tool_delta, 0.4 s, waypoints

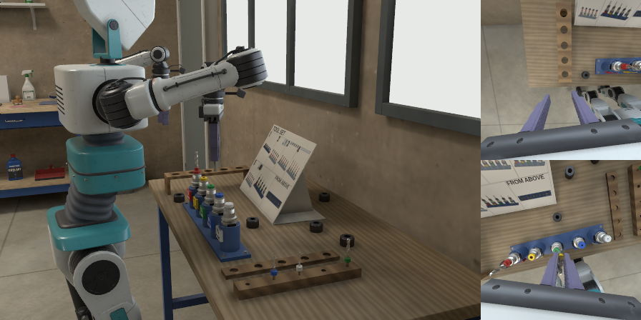R -83 334 1413, 0 100 -1, -6 -1 -100, 14. L -309 286 1832, 0 100 0, 43 0 -90, 54. Base. Camera 580, 0 24 97, 100 1 0

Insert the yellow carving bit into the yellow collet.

R457417500501500500486 L500500500500500500500 B500500500
